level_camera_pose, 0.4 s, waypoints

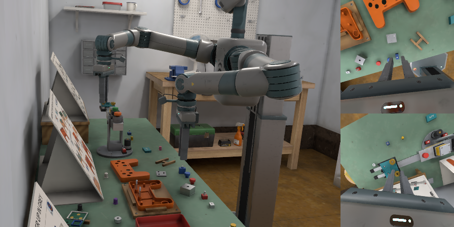R -291 329 1636, 0 100 0, -23 0 -97, 19. L 70 431 1226, 0 100 0, -13 0 99, 29. Base. Camera 503, 1 22 97, 100 -6 0
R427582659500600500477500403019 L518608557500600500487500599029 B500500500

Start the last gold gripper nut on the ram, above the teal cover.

R427583659500600501467500406000
